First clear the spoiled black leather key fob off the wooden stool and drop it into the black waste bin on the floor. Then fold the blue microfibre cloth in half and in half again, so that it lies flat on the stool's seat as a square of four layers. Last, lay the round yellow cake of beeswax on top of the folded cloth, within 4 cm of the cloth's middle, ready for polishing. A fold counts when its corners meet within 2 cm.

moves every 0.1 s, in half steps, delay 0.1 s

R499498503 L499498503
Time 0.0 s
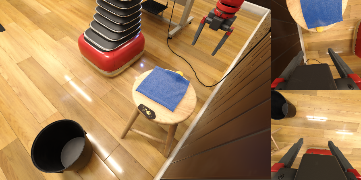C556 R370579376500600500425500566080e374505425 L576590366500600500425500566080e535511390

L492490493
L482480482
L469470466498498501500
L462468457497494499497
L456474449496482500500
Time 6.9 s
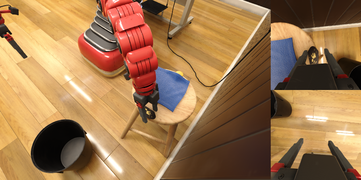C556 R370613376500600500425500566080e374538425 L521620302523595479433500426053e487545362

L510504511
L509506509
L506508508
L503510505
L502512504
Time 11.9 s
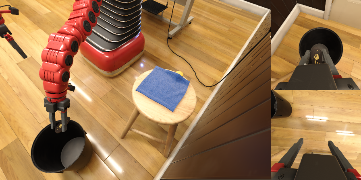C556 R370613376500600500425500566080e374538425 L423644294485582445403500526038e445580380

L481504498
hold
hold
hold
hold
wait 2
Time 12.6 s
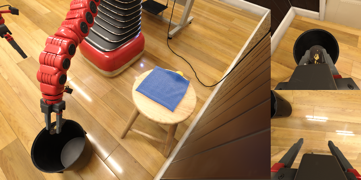C556 R370613376500600500425500566080e374538425 L420645294483582445405500530038e444580380

L502496499
hold
hold
L501498502
hold
hold
L501496502499500498517
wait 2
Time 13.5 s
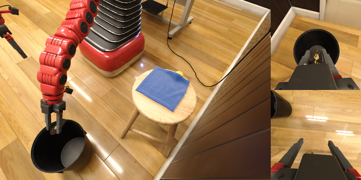C556 R370613376500600500425500566080e374538425 L420646294483582445405500530042e444580380

L501496502500500500500
hold
hold
hold
hold
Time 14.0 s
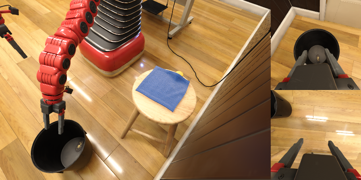C556 R370613376500600500425500566080e374538425 L421645294483582445405501530055e444580380

hold
hold
R501492502 L500492500
R501480502e499482498 L500480500e495478496
R501460502e499464498 L500460500e495460496
R499444503e499450498 L499444503e496446497
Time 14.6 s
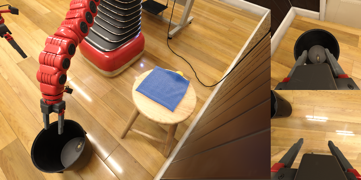C556 R371611376500600500425500566080e374536425 L421644294483582445405501530055e444577380

R499440503e499444498 L499438503e496440497
R499446503e499446498 L499444503e496440497
R499460503e501458497 L500458500e495452496
L501476502e496474497
hold
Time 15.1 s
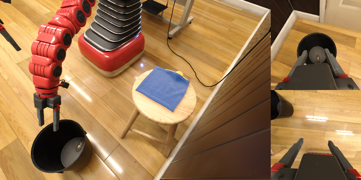C556 R370601376500600500425500566080e374526425 L420633294483582445405501530055e443567379

R501496502
hold
hold
hold
L512492505
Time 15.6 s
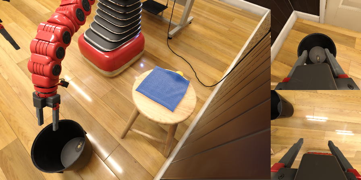C556 R370600376500600500425500566080e374526425 L420633294483582445405501530055e444567380

L529486512501502497500
L559476524502504495500
L582466532504506494500
L603460544504508491500
L618458550504508491503
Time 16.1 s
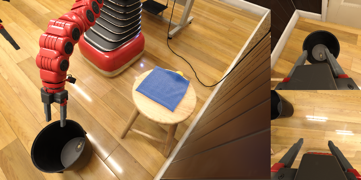C556 R371600376500600500425500566080e374526425 L433629299485583447405504532055e456572384

L621456553506508490500
L625452551506508490500
L626454552506508490500
L626454552506508490500
L628454552505508488500
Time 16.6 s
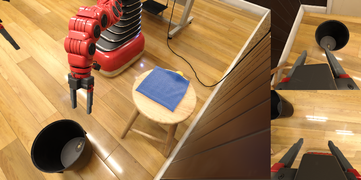C556 R370600376500600500425500566080e374526425 L459620309489586450408510537058e480571390

L626454552505510488500
L630458552506510490500
L629460551506510490500
L632470552513508491500
L633476553520508490500
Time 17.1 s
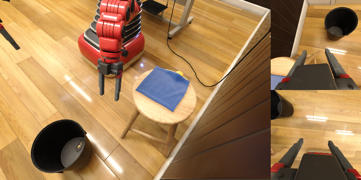C556 R370600376500600500425500566080e374526425 L486612320493589455412515544058e501566397

L636482554529508492500
L636490556538510492500
L636496556543510492500
L636498556543510492500
L632502556543508492500
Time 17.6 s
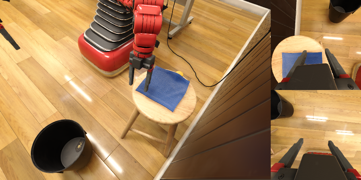C556 R371600376500600500425500566080e374526425 L515611331496598479416509553058e510556393

L626508557541508492500
L603522548532506493500e484452434
L578536539520506494500e488466450
L549542526e486478469
L532538519505502497500e489482479
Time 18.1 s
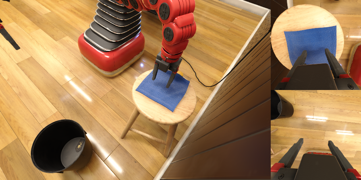C556 R370600376500600500425500566080e374526425 L536617340499600499418499558058e509546381

L516522510
hold
hold
hold
hold
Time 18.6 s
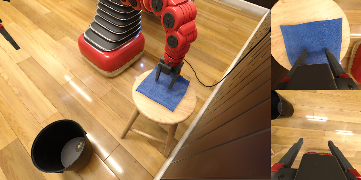C556 R370600376500600500425500566080e374526425 L538620341500600500419500558058e508545380

hold
L498502501
L498514501
L498518501
L501514502
hold
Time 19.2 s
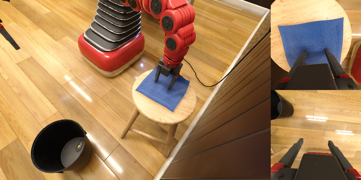C556 R370600376500600500425500566080e374526425 L538623341500600500419499558058e508546380

L501500502
L495500498
L485500492500504500500
L473500491500506500500
L466500495500508500500
L463500508500506500500
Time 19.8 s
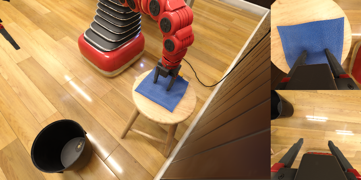C556 R370600376500600500425500566080e374526425 L535623340500600500420500560058e506547379

L464500518500506500500
L465502529500506500500
L465502532500506500500
L468500530
L472500528501504502500
